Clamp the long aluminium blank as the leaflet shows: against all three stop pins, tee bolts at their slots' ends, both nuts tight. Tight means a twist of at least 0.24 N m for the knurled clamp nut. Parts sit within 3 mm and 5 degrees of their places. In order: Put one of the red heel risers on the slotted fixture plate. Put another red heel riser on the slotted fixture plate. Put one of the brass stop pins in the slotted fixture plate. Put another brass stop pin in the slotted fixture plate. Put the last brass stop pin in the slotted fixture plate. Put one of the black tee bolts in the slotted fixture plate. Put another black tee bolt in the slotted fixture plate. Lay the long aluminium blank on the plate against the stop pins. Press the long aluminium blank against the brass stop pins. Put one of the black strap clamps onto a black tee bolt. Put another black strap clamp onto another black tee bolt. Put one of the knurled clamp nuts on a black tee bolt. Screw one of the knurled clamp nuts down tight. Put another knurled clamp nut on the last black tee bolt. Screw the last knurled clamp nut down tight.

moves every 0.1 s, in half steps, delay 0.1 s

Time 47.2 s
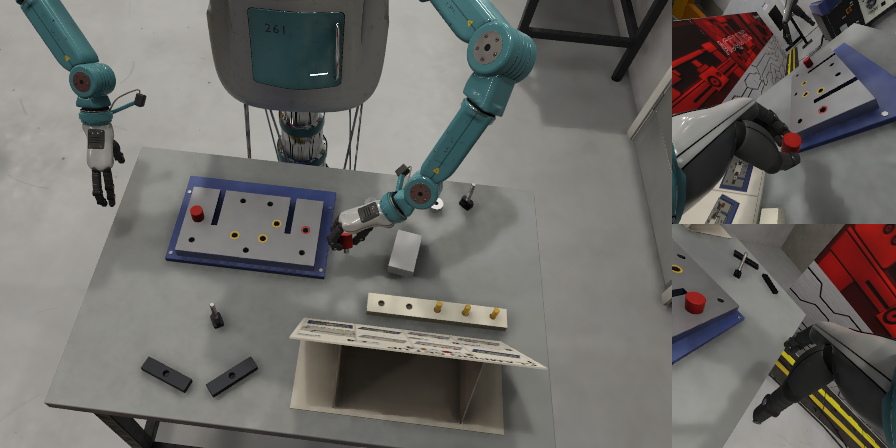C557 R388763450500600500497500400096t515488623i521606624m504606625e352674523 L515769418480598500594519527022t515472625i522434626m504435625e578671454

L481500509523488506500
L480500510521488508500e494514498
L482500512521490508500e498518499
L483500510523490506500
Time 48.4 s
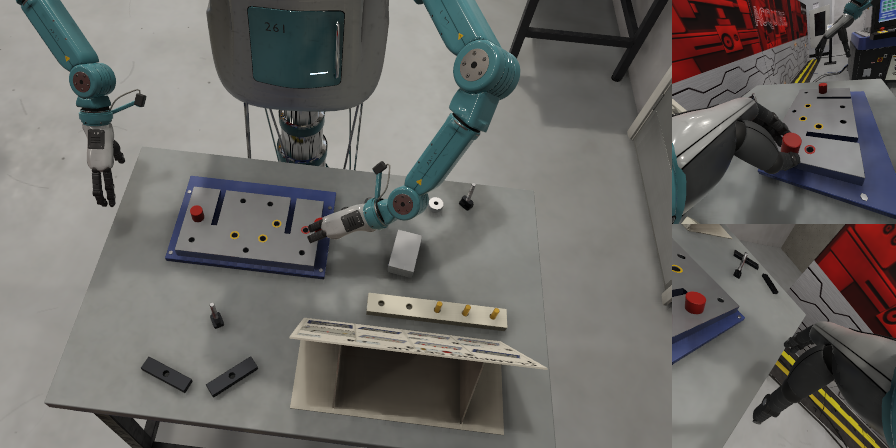C557 R388763450500600500497500400096t515488623i521606624m504606625e352675524 L502769426460582541581510557022t515472625i521434626m504435625e574682453

L490502507521488508500e504526505
L490502507521490508500e505528506
L490502507524490507500
L490502507523490506500e502524504
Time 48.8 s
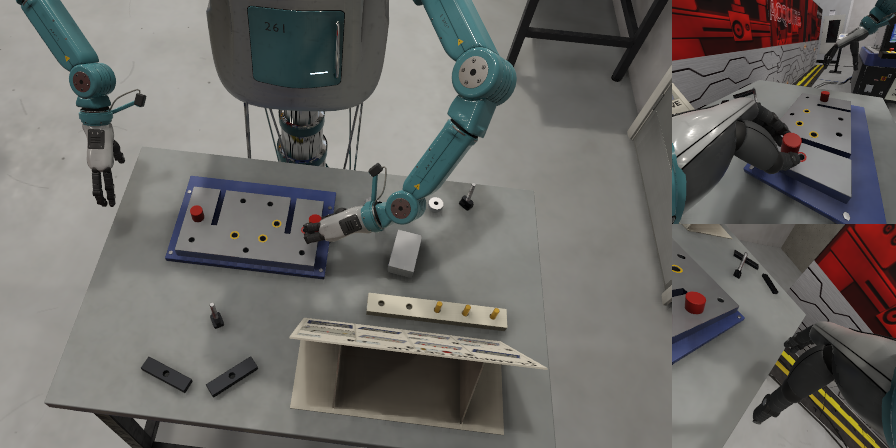C557 R388763450500600500497500400096t515488623i521606624m504606625e352675523 L499769428454573549577505564022t515472625i521434626m504435625e575687454

L486504510518490506500
L483506510514492505500e501524506
L483510510508496503500
L486518510
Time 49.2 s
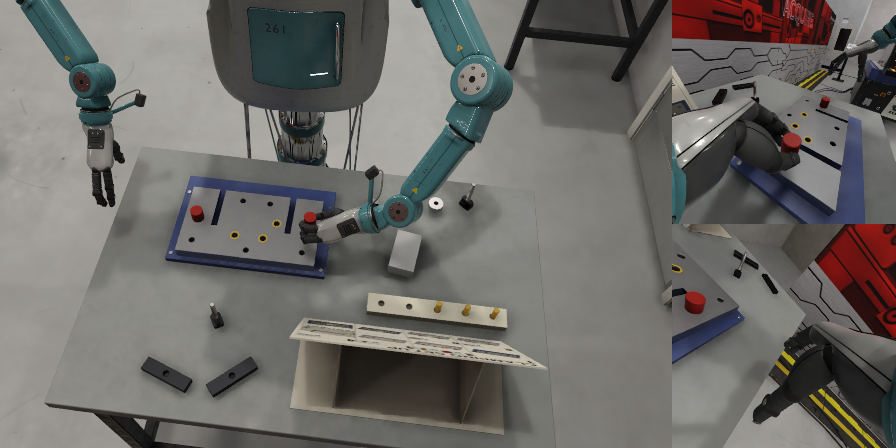C557 R388763450500600500497500400096t515488623i521606624m504606625e352674523 L496770430448565555573500569022t515472625i521434626m504435625e574691455

L489518505
L496516502
L500510500
hold
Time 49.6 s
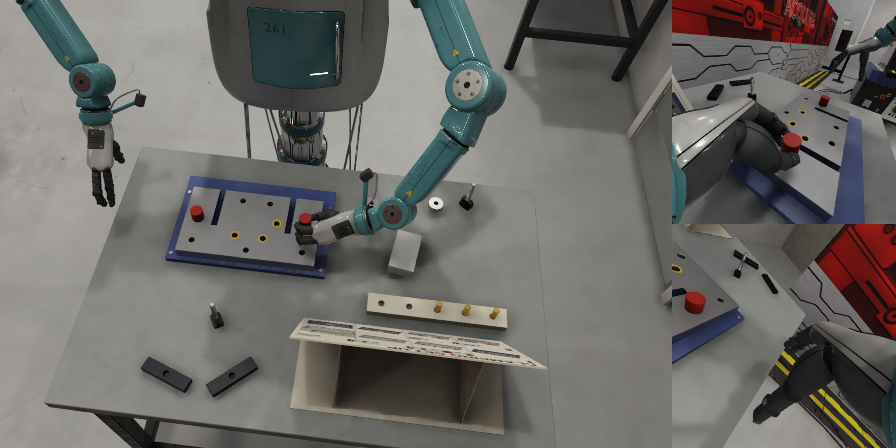C557 R388763450500600500497500400096t515488623i521606624m504606625e352675523 L494774431448565555572500569022t515472625i521434626m504435625e573694455

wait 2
L500500500
hold
L500502500498500499500
L500504500497500498500
L502504501
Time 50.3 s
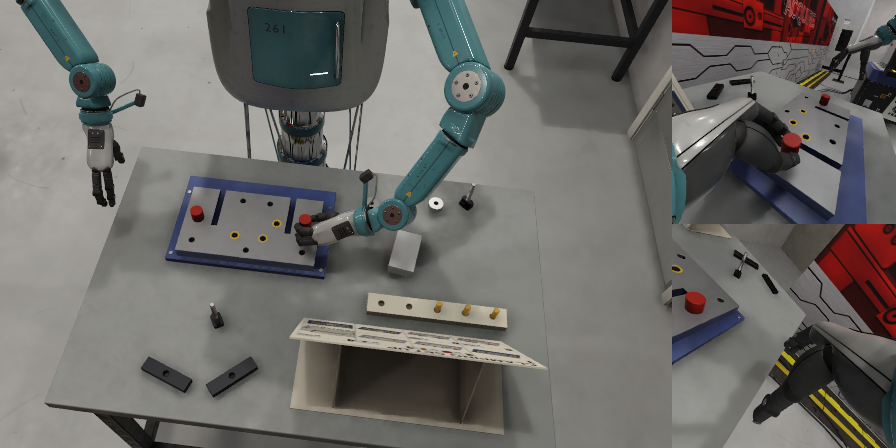C557 R388763450500600500497500400096t515488623i521606624m504606625e352675523 L494774431448565555572500569022t515472625i521434626m504435625e573694455

L502504501497500500500
L500506500
L500508500
L500506500
